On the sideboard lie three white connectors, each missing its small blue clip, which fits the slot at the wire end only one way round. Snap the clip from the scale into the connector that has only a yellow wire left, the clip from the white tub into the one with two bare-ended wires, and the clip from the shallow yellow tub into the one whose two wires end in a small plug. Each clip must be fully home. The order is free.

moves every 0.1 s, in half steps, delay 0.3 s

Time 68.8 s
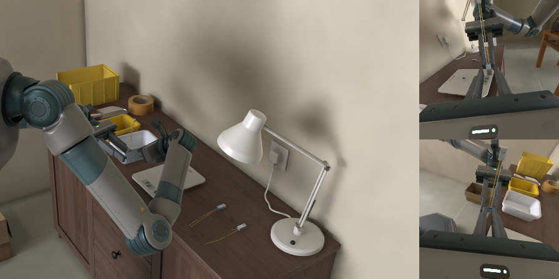C531 R449755640434554552561499579013e475745526 L448758641577523440439500421030e321729643

R550516470505490456500
R548516473506488454500
R547516475506488454500
R548514476507488452500
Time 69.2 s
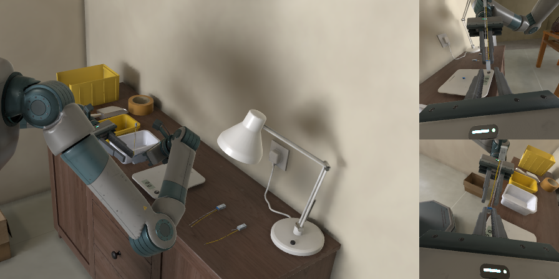C531 R456756635441563551557488581013e478741521 L448758641577523440439500421030e321729643

R548514476505490451500
R547514475505490451500
R547514478505490451500
R547512478505488451500
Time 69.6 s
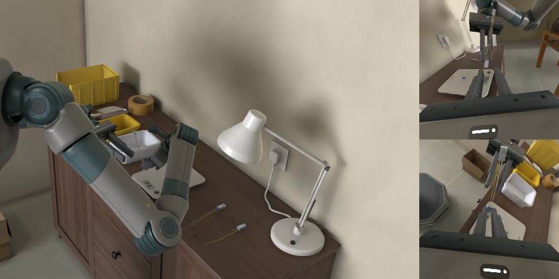C531 R465759631456575550546471584013e482736517 L448758641577523440439500421030e321729643

R550512477505488451500
R551512476504488453500
R554512475504488453500
R555510476504486453500
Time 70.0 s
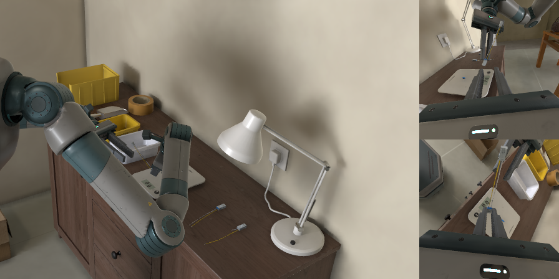C531 R473762627475583550531458585013e483732513 L448758641577523440439500421030e321729643

R558510475502486452500
R563512476499486452500
R567512474499486452500
R569512473497484453500
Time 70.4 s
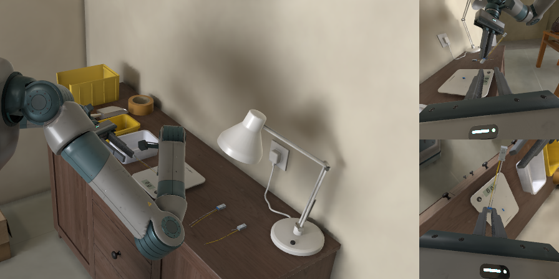C531 R482764623494586551512450586013e483729507 L448758641577523440439500421030e321729643

R573512471497484453500
R579514469494484454500
R583514470492482452500
R590514470489482453500
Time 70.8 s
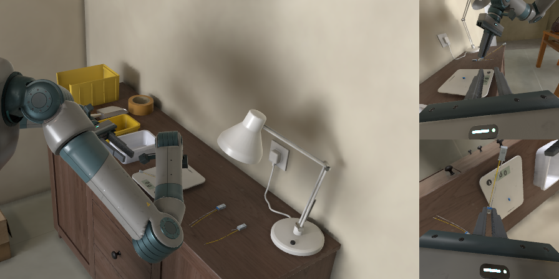C531 R493766619513585551490450586013e482726501 L448758641577523440439500421030e321729643

R596516468486482455500e515466481
R601518464485482457500e518462483
R605518465482482458500e520460487
R605516465481482459500e520464491
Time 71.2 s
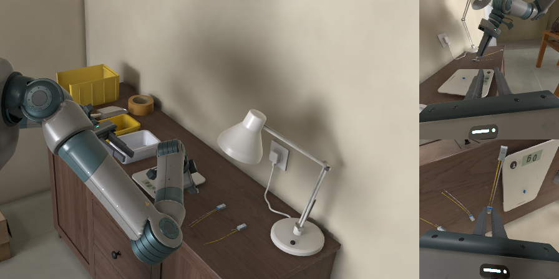C531 R507769615530581550469459586013e482723496 L448758641577523440439500421030e321729642

R604514467481482459500e518468497
R593516469483484463500e514476500
R580516475484486469500
R558520480487490475500
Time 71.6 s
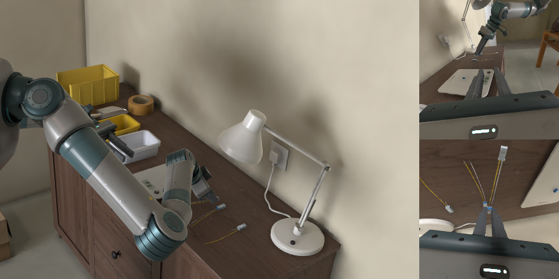C531 R524773609544577546452477584013e485716494 L448758641577523440439500421030e321729643

R537526486492492483500
R520530491496496488500
R509530494497498493500
R501522498
